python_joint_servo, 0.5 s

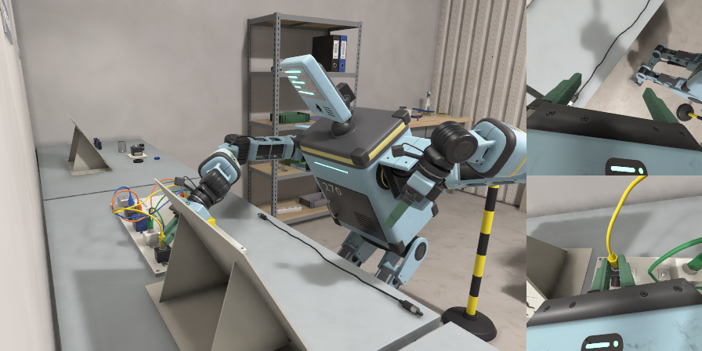R joints 128 6 -103 64 -131 45 68, 769 30 931, 81 22 -54, 26 -97 -1, 16. L joints 89 116 -35 127 -44 80 -44, 312 393 1035, 20 -43 -88, -90 -43 1, 110. Torso joints 328. Base. Camera 1017 929 1354, -50 -82 -27, -85 52 1
right.servo_j([2.229, 0.097, -1.799, 1.113, -2.290, 0.789, 1.192])
right.gripper.move(0.016)
left.servo_j([1.555, 2.028, -0.619, 2.216, -0.772, 1.397, -0.776])
left.gripper.move(0.110)
torso.move(0.328)
base.move(0.000, 0.000, 0.000)

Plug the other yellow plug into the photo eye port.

right.servo_j([2.230, 0.089, -1.795, 1.096, -2.254, 0.797, 1.159])
right.gripper.move(0.000)
left.servo_j([1.554, 2.026, -0.616, 2.215, -0.772, 1.399, -0.774])
